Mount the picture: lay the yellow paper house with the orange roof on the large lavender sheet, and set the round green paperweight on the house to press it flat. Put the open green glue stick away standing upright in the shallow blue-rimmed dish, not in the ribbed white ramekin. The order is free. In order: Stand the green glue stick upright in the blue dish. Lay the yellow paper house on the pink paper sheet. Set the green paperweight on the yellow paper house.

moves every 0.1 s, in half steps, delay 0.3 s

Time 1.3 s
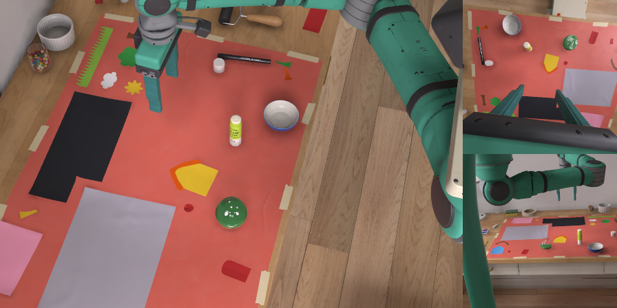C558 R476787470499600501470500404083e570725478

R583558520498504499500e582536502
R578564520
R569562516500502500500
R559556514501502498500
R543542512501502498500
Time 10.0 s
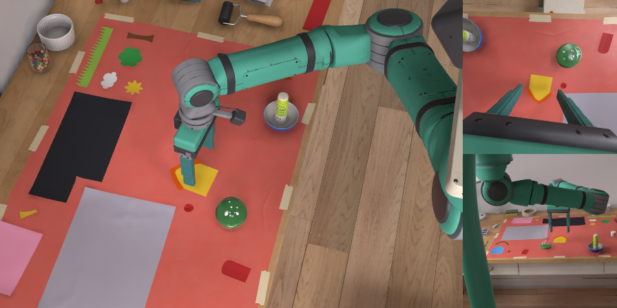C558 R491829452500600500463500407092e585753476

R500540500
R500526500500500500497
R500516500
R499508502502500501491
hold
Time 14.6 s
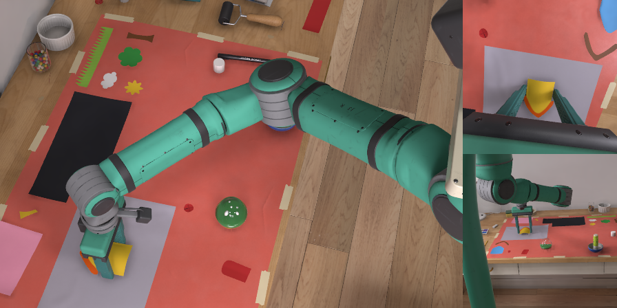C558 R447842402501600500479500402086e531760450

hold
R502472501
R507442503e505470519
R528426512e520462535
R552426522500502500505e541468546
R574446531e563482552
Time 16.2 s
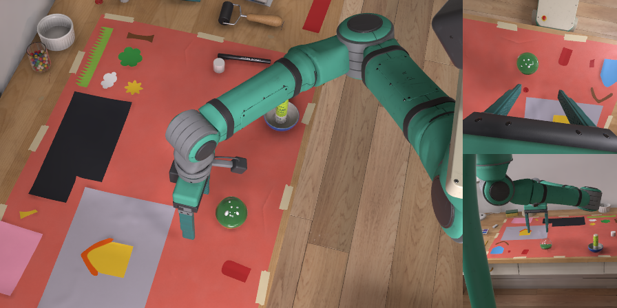C558 R493824421499600500475500403097e571754473

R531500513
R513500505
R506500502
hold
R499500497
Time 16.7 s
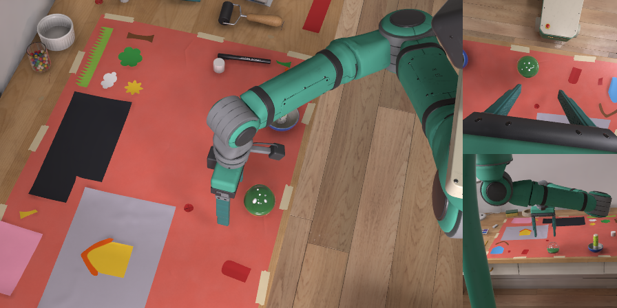C558 R508824427500600500474500403097e592754477

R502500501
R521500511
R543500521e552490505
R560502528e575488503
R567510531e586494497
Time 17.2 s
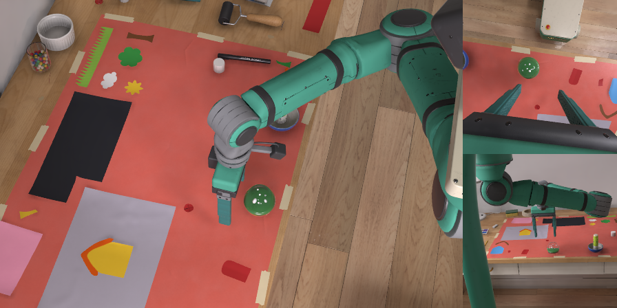C558 R509824428500600500475501403097e592754477

R550534521e567510491
R529556514e538522488
R510560507
R501552503
R498540499
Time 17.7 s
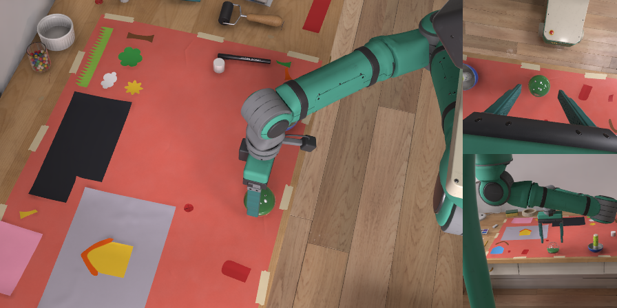C558 R524829435500600500475500403097e611753476

R499526497
R502512501
R502504501
hold
R498500499500500500460
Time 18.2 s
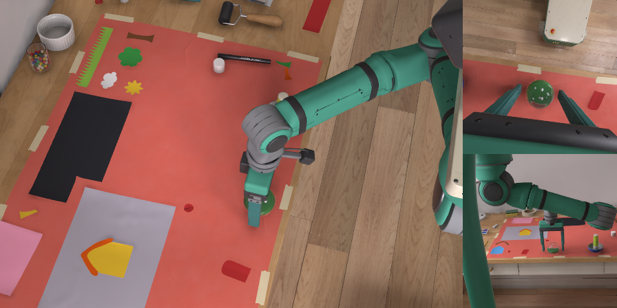C558 R524840435500600500475500403097e612759474

R500500500500500500460
R500500500500500500467
hold
R500498500
R500490500
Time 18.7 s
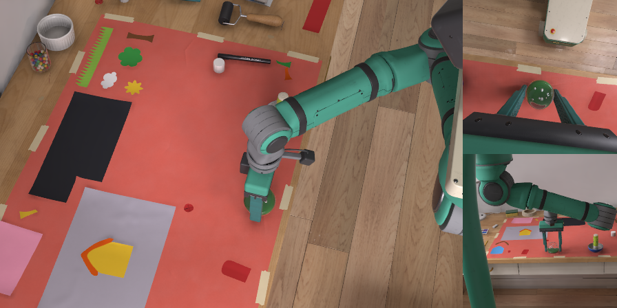C558 R524840435500600500475500403069e612760474

R500476500
R500456500
R500442500
R500444500
R500458500
R498476499
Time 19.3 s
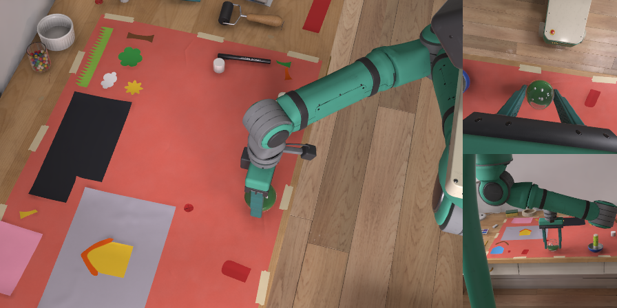C558 R524834435500600501474501403069e612758474

hold
hold
R502496501
hold
hold
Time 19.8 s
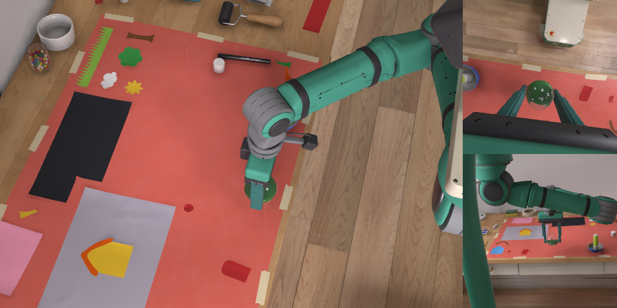C558 R524827435500600500475500403069e612753476

R499498502
R498498504
hold
hold
hold
R475496487e468498504
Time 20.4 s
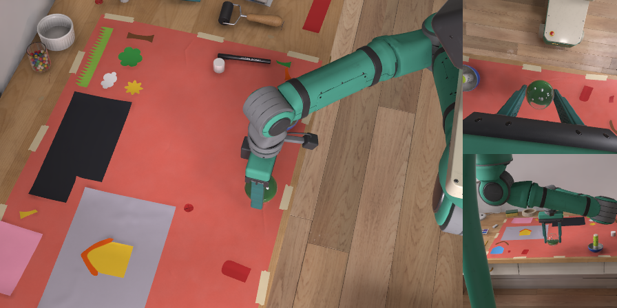C558 R524827435500600500474500403069e612753476

R447496477e435502505
R424498470e407506504
R410498466e395508497
R403496463e390508493
R403496461e393506485
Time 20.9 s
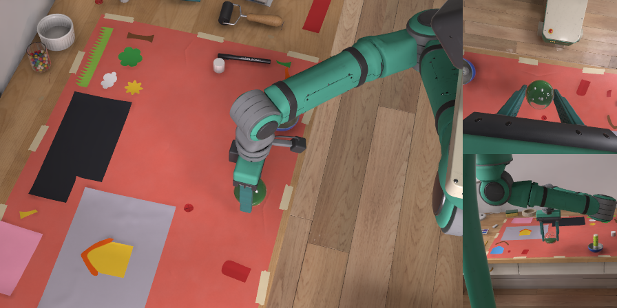C558 R517827432501600500474500403069e605754477

R402498459e396504480
R402498459e397502476
R402498461e400500471
R402498461e404498466
R402498461e407496463
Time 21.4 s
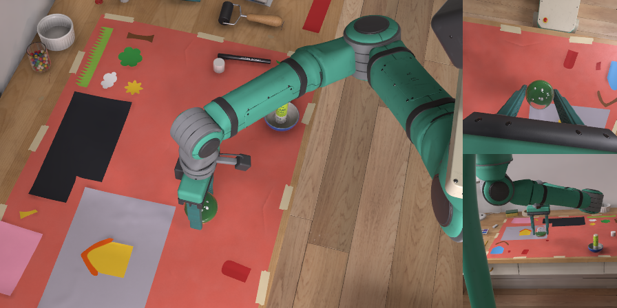C558 R493827423501600500475501403069e575755474

R403498461e409494457
R403500461e413492455
R404504464e419494451
R408520466e425500447
R417534469e436508447
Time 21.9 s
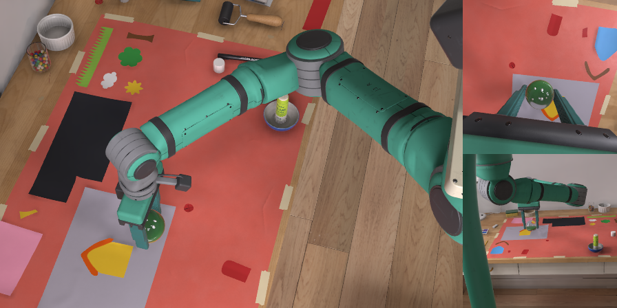C558 R464827411501600500474501403069e548755464

R444544479e461516460
R475544492e485520479
R493536501e501518492
R499526502499500502529e503512497
R502514501
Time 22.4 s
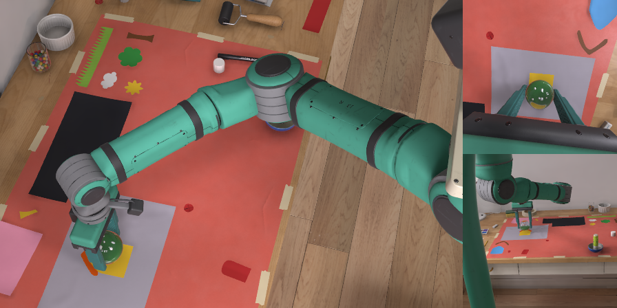C558 R444836403501600500475501403069e529756449

R501502503
hold
hold
hold
hold
hold
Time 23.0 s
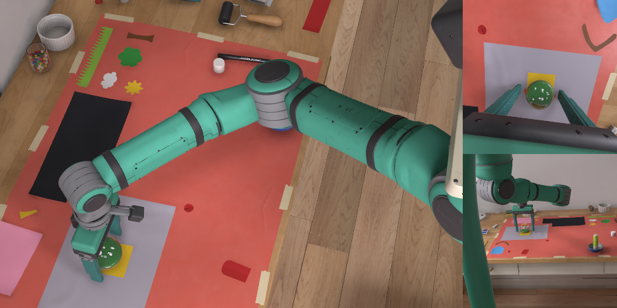C558 R444840403500600500475500403098e529759448

R501502498
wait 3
R502476501
R502452501
R500430500
R504418500501500498508e494456515
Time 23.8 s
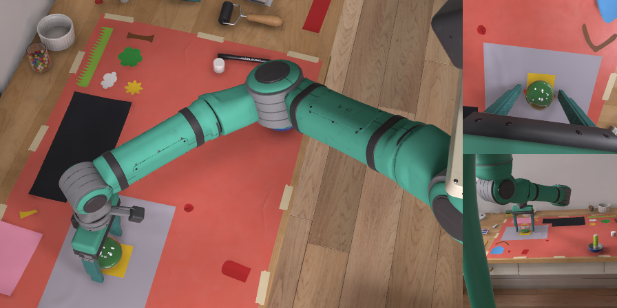C558 R444841403500600500474500403098e529759448

R516410498e502452520
R531414494500500500518e511460524
R545424491e521468528
R552434489499500497504e521474526
R546448489499500497500
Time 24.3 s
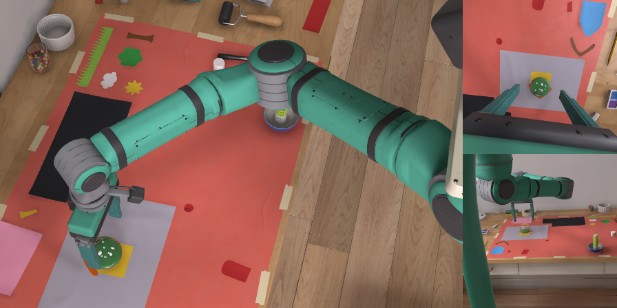C558 R446822403500600501474501403106e529750452

R531466494
R517484496
hold
hold
hold
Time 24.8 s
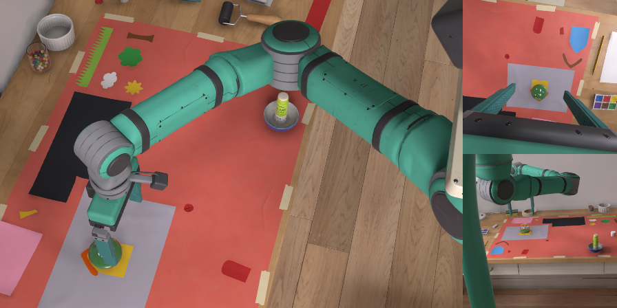C558 R457805400500600501474501403128e534744458

hold
hold
R499500497
hold
hold
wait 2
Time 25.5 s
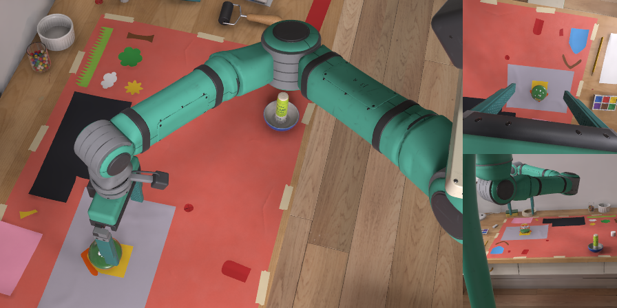C558 R458805400500600500474500403128e534744458

hold
hold
hold
hold
hold
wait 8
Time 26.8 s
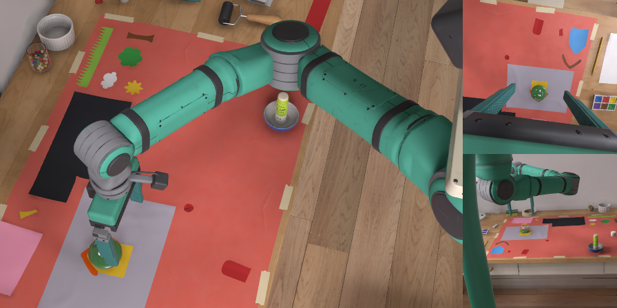C558 R457805400500600500474500403128e534744458

done
